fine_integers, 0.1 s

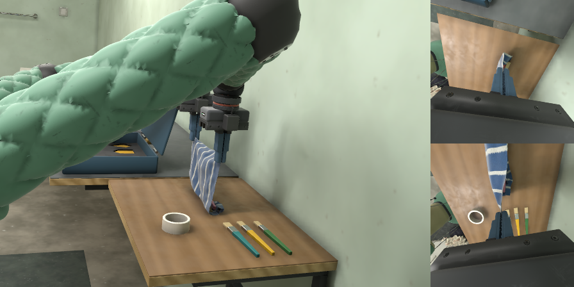R 735 178 157, 0 0 -100, 100 1 0, 2. L 753 390 155, 0 0 -100, 100 -9 0, 2. Camera 215 -846 476, 43 87 -24, 90 -41 11
73464,17834,15679,22111,22301,89,169,75325,39037,15483,-23194,-21169,-4,217

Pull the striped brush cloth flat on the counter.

73809,17812,16186,22115,22294,78,327,75695,39070,16069,-23186,-21173,-9,352
